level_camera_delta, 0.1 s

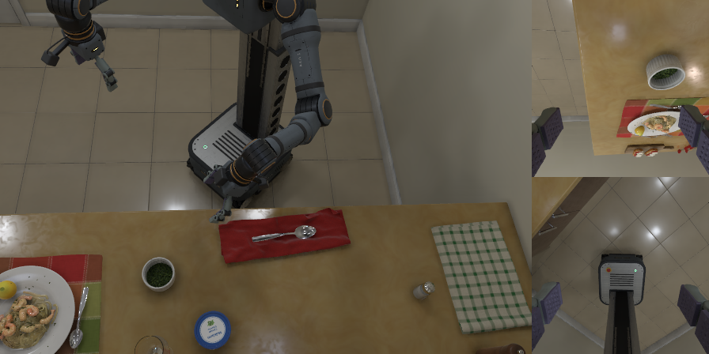R -342 890 718, 0 100 0, -75 0 66, 106. L -57 1086 475, -51 85 -15, 19 -6 -98, 106. Camera 1295, 7 89 45, 100 -8 0

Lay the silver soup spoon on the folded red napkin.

done
